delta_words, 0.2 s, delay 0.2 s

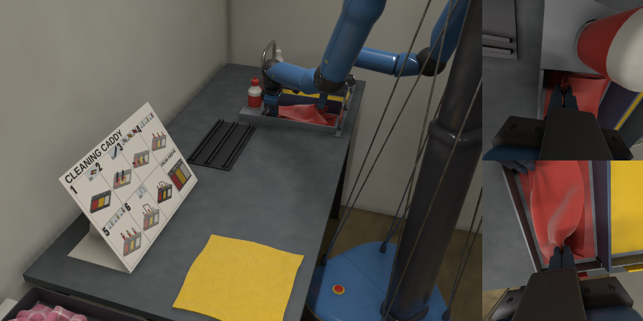R 310 806 1580, -13 99 5, 32 0 95, 6. L 131 857 1598, 9 96 25, 31 -27 91, 8. Base. Camera 1708, 0 56 83, 100 0 0

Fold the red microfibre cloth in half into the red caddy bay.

R left 4 up 5 near 2 tipleft 1 open 1 L right 0 tipaway 0 close 1 B500500500
